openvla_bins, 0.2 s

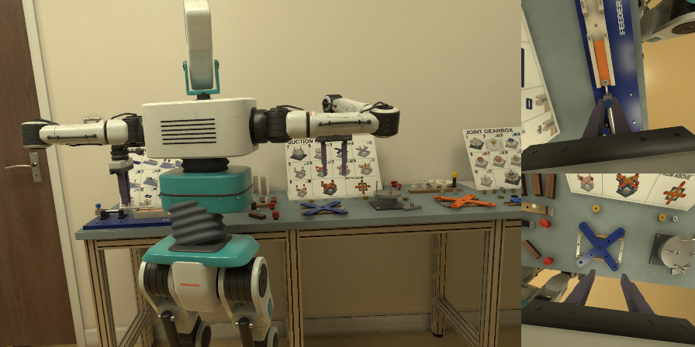R 280 -6 1420, 6 98 18, 100 -5 -2, 60. L -540 108 1501, 6 98 18, -2 18 -98, 18. Base. Camera 434, -5 -98 -18

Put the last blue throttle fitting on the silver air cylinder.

128 128 128 128 128 128 120 128 131 128 128 126 128 0 128 128 128
